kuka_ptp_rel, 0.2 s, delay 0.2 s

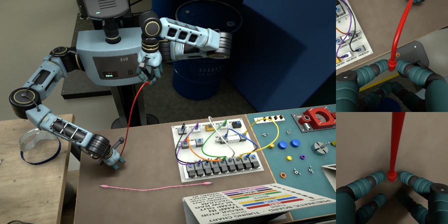R joints 97 25 -110 88 106 -70 18, 479 -58 888, -9 12 -99, 76 65 1, 18, tips 19 -17 131, 19 17 131, -19 17 131, -19 -17 131. L joints 127 49 -72 122 -50 107 -31, 291 137 1210, 14 -7 -99, -43 -90 0, 5, tips 18 10 130, 19 -11 130, -19 -5 130, -19 4 130. Torso joints 681. Base. Camera 853 103 1786, -56 11 -82, 16 99 3

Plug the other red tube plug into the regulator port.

R: GRIP(2.6)
R: SET_thumb({thumb_x 0.0, thumb_y 3.6, thumb_z 0.1})
R: SET_index({index_x 0.0, index_y -3.1, index_z 0.1})
R: SET_middle({middle_x 0.0, middle_y -3.4, middle_z 0.0})
R: SET_ring({ring_x 0.0, ring_y 3.1, ring_z 0.1})
L: GRIP(0.0)
